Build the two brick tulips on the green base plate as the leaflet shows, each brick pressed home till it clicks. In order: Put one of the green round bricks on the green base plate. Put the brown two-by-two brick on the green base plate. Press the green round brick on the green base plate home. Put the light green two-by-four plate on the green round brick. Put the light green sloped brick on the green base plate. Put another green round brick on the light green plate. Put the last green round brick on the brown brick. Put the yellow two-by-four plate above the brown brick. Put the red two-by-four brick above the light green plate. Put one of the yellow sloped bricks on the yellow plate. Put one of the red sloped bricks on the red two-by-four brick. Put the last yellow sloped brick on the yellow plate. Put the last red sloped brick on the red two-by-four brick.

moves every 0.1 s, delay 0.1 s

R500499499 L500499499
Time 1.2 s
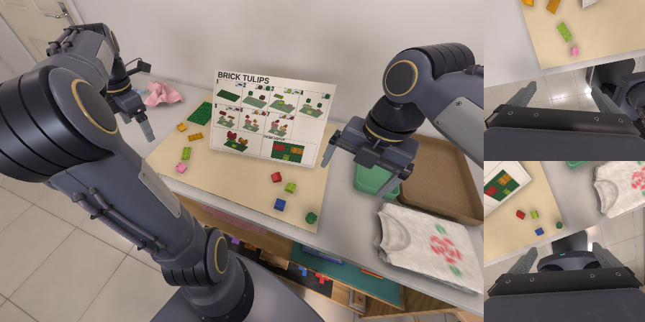C550 R563588315500600500576500435110e583534239 L430598365500600501576500435110e456530291 E540550

B499503500
B497509500
B494519500
B491528499
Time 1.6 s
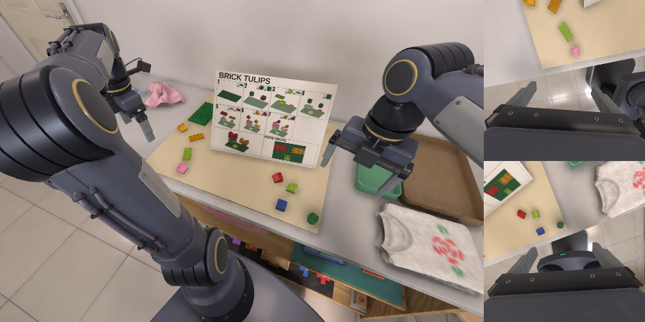C550 R563588315500600500576500435110e582534240 L430597365500600501576501435110e456530292 E540550

B489538499
R499500499 L499500499 B486546499
B484552499
B483557499
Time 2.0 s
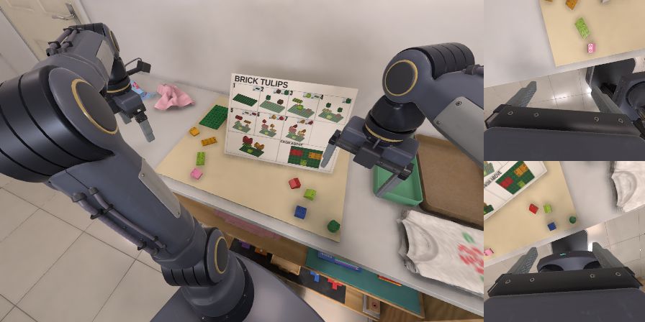C550 R563588315500600500576500435110e582534239 L430598365500600500576500435110e456530291 E540550

B481562499
B480565499
B480567499
B480566499
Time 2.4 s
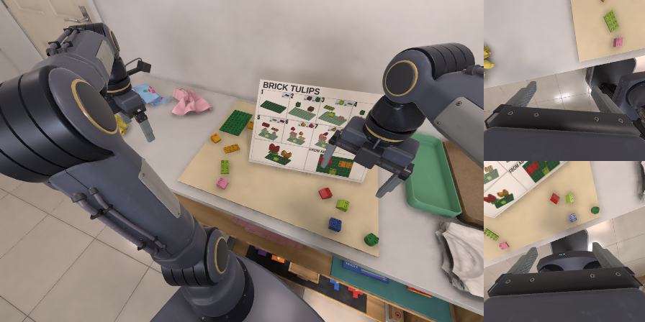C550 R563588315500600500576500435110e583534239 L430598365500600500576500435110e457530291 E540550

B480565499
B481563499
B482559499
B484553499
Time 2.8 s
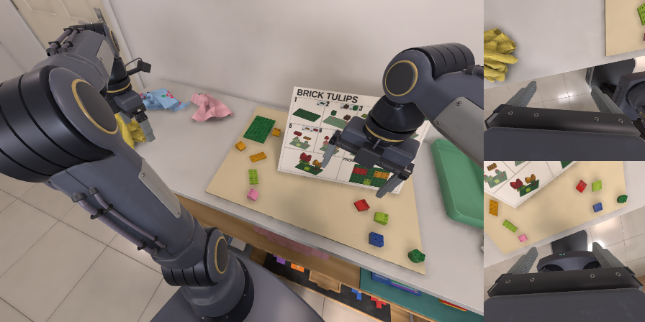C550 R563588315500600500576500435110e583534239 L430598365500600500576500435110e457530291 E540550

R501499498 B485547499
B488540500
B491531500
B493522500
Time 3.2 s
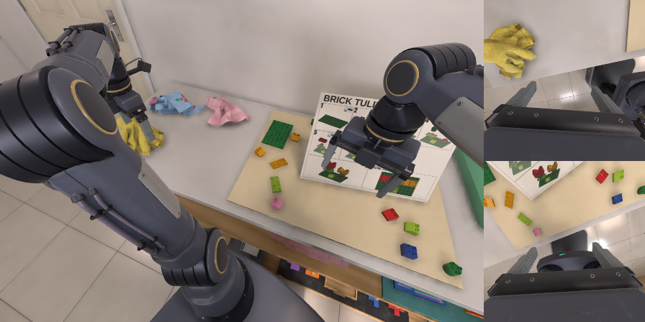C550 R564588315500600500576500435110e583534239 L431598365500600500576500435110e457530291 E540550

B496512500
hold
hold
hold
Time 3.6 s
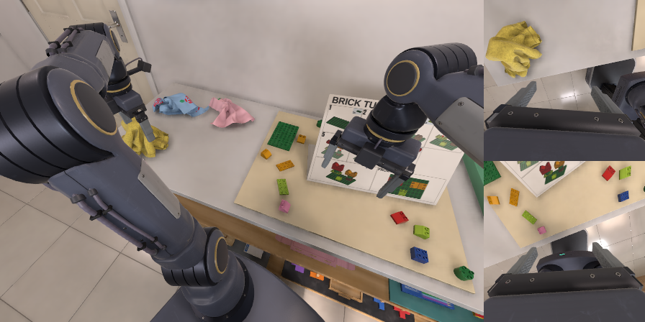C550 R564588315500600500576500435110e583534239 L430597365500600500576500435110e456530291 E540550

hold
E499500
E483499
E455496
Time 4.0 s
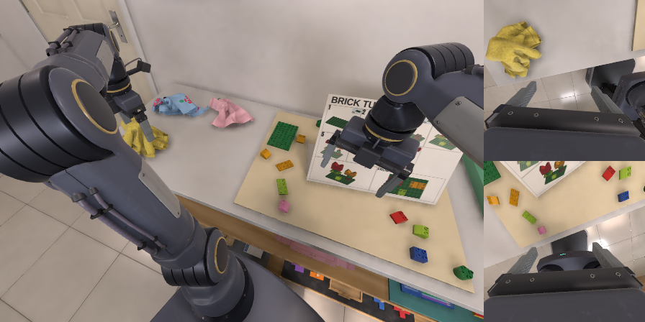C550 R562588316500600500577500436110e582534240 L428598364500600500577500436110e456530291 E539550

E424494
E406492
E409493
E433495
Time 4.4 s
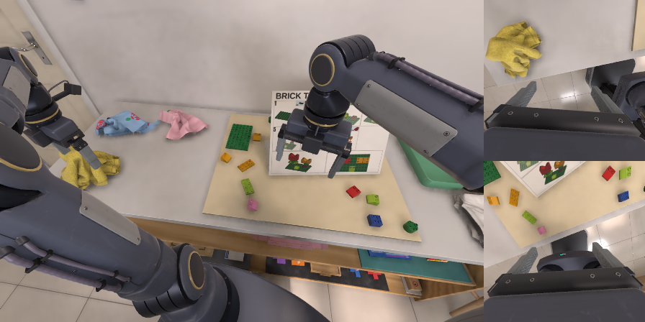C548 R531588330500600500594500466110e575535266 L388598330500600500594500466110e439531271 E519549

hold
hold
hold
hold
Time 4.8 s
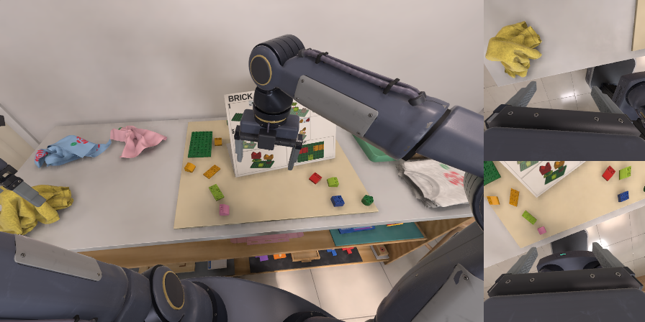C548 R518588333500600500598500479110e570535275 L377598315500600500598500478110e434531262 E512548

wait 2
L504500504
L509501510
L514504519500501500500
L518506527
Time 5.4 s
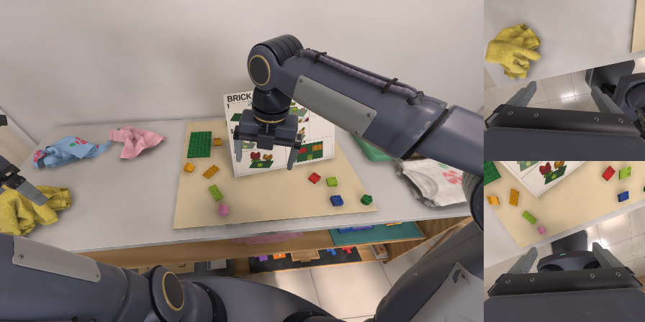C548 R518588333500600500598500479110e570535275 L379599318500600500598500478110e434531263 E512548

L522508534500502500500
L525509537
L525509537500501500500
L525509538501501500500
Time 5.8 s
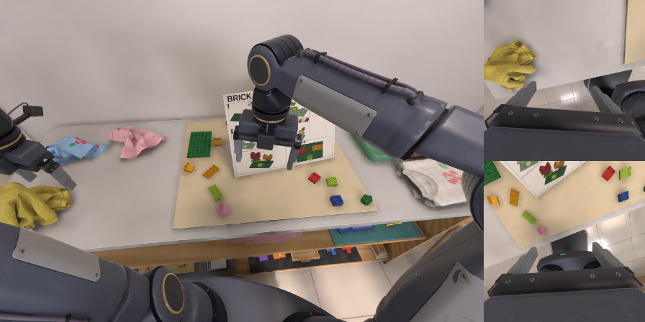C548 R518588333500600500598500479110e570535275 L388603332500600500597500476110e431532269 E512548

L526510537501502500500
L528510537
L528510537500502500500
L527510538
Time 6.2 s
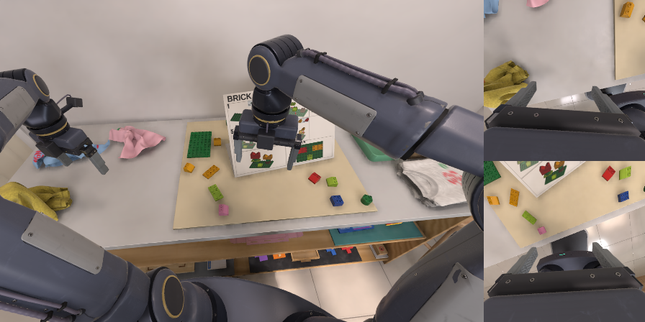C548 R518588333500600500598500479110e570535275 L399607349500600500597500474110e429534279 E512548

L525509538501501500500
L526508540501501500500
L526508540501502500500
L525508539
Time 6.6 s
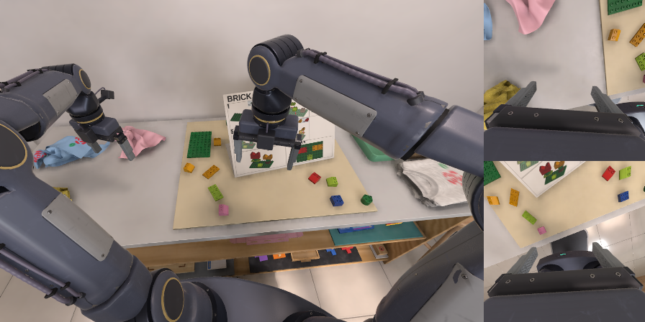C548 R518588333500600500598500479110e570535275 L410612365500600500596500472110e429538292 E512548

L525508539500502500500
L525508538
L524509538501501500500
L524509538501502500500
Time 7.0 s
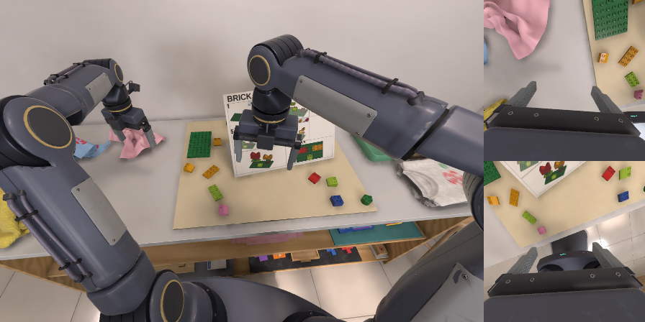C548 R518588333500600500598500479110e570535275 L420616382500600500595500470110e432544307 E512548

L525508537
L526508538501502500500
L525508536
L524509535500501500500
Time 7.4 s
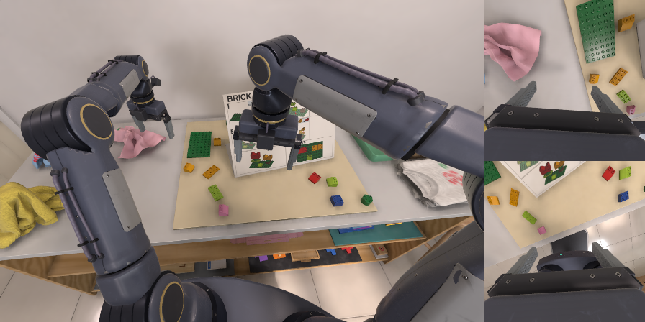C548 R518588333500600500598500479110e570535274 L431620399500600500595500468110e438554322 E512548

L523508533500501500500
L521506530501501500500
L515503522501501500500
L509501512
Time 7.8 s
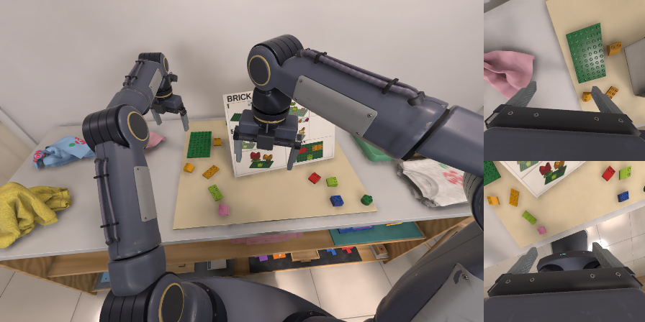C548 R517588333500600500598500479110e570535274 L440623412500600500594500466110e444567334 E512548

L504500505
hold
hold
hold
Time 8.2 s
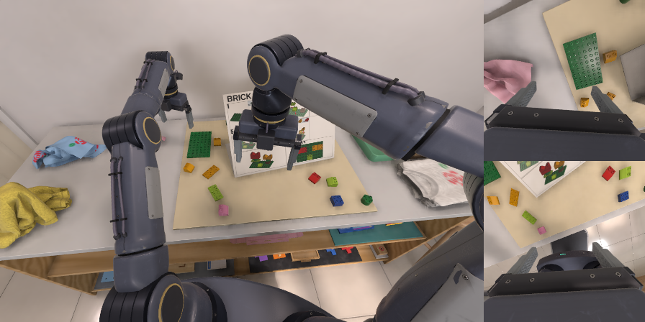C548 R517588333500600500598500479110e570535274 L442623415500600500594500466110e445570336 E512548

hold
hold
L501498498
L501498497
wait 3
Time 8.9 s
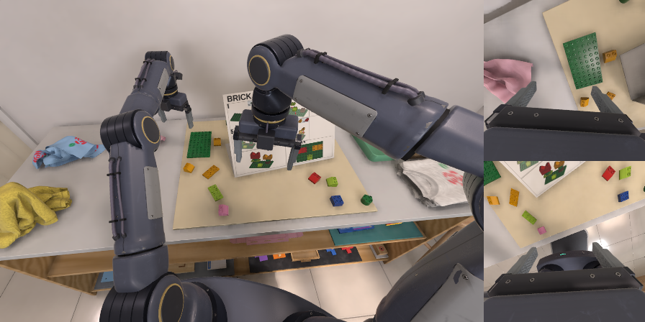C548 R517588333500600500598500479110e570535274 L442623414500600500594500466110e445569335 E512548

R501499499
R501497499
R501495499e500496501 Le500497501
R501493499e500493501 L501500499e499494501
R501492498e500491501 Le499492500
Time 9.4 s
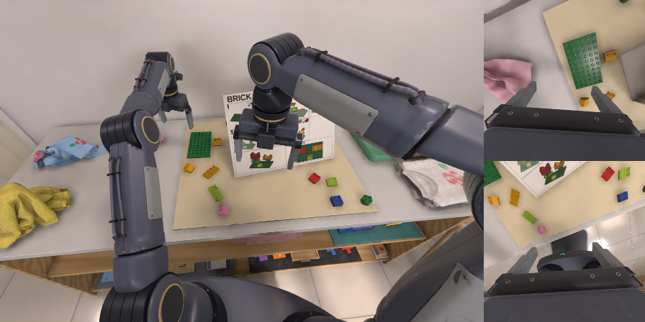C548 R518588333500600500598500479110e570535274 L442625414500600500594500466110e445569335 E512548

R501490498e500490501 Le499491500
R500487499e500488501 Le499489500
R500486499e499486501 Le498488501
R501485499e499485501 Le498487501
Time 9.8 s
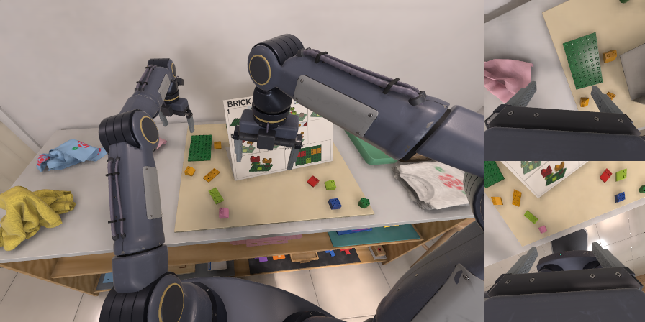C548 R518588333500600500598500479110e570535274 L442630414500600500594500466110e444569335 E512548

R501482499e500483501 Le499486501
R501480499e500482501 Le499484502
R500480499e500480501 Le499484502
R500479499e500479501 Le498484503
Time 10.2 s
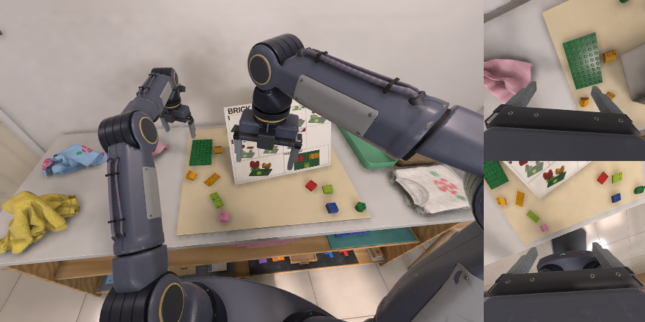C548 R518588333500600500598500479110e570535274 L442638414500600500594500466110e444570336 E512548

R501478498e500479501 Le499484503
R501477498e500479501 Le499484503
R501477499e500480501 Le499486503
R501476499e499479501 Le499486504
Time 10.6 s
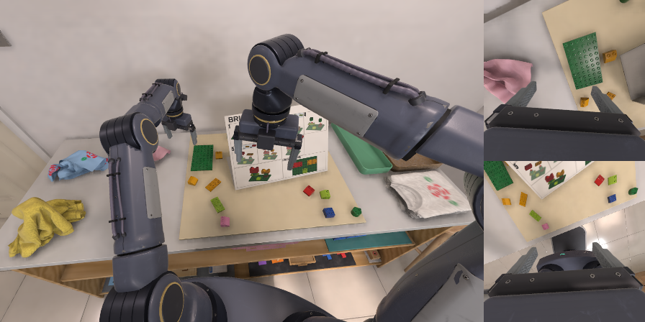C548 R518588333500600500598500479110e570535274 L442647414500600500594500466110e443572337 E512548

R500476499e499479501 Le499486504
R500477498e499479501 Le499487504
R501477498e500479501 Le500487504
R501477499e500479501 Le500488505
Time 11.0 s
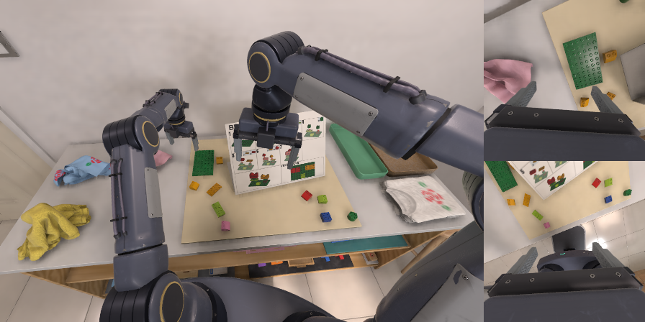C548 R518587332500600500598500479110e570535274 L442656414500600500594500466110e443575338 E512548

R501478499e499479501 Le500489505
R501479499e499479501 Le500489504
R501480498e500479501 Le500489505
R501482498e501480501 Le500490505
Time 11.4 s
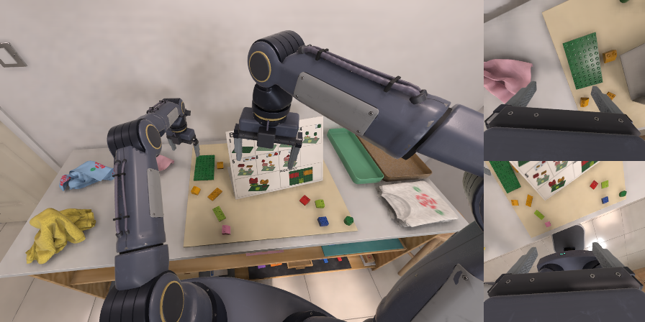C548 R518587332500600500598500479110e570535274 L442665414500600500594500466110e442579340 E512548

R500482499e500480501 L500498499e500490505
R500484499e500483501 Le500492504
R501486498e500486501 Le500494503
R501488498e500489501 Le500496503
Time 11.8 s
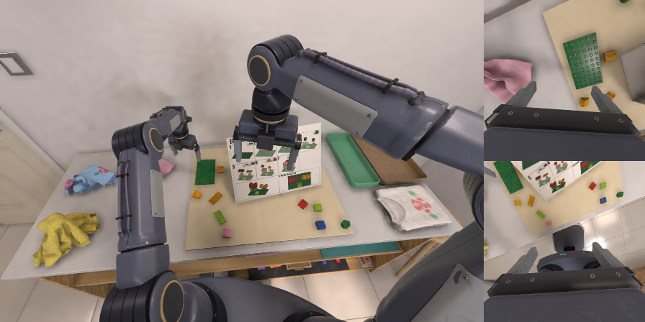C548 R518589332500600500598500479110e570535274 L442673414500600500594500466110e442582341 E512548

R501489499e500491501 L501498499e500496502
R501491499e500493502 Le500497502
R501493499e500495501
hold
